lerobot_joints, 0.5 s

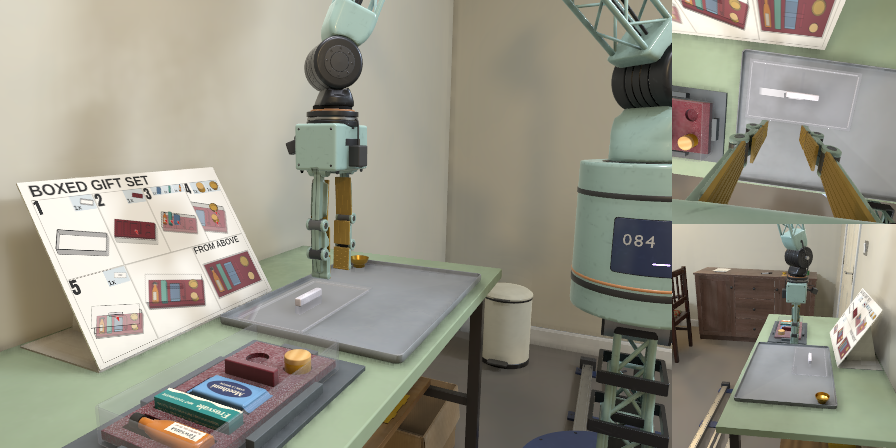R joints 43 47 111 2 22 45, 567 -497 110, 2 0 -100, -100 -1 -2, 64. Torso joints 221. Base. Camera 1323 -53 328, -85 -49 -17, -50 87 -1
{"j1.pos": 43.1, "j2.pos": 46.5, "j3.pos": 110.6, "j4.pos": 1.8, "j5.pos": 22.1, "j6.pos": 44.8, "grip.pos": 36, "t1.pos": 220.9, "forward.pos": 0.0, "left.pos": 0.0, "turn_left.pos": 0.0}

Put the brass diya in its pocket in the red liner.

{"j1.pos": 52.8, "j2.pos": 44.6, "j3.pos": 117.1, "j4.pos": -0.1, "j5.pos": 18.2, "j6.pos": 36.9, "grip.pos": 36, "t1.pos": 220.9, "forward.pos": 0.0, "left.pos": 0.0, "turn_left.pos": 0.0}
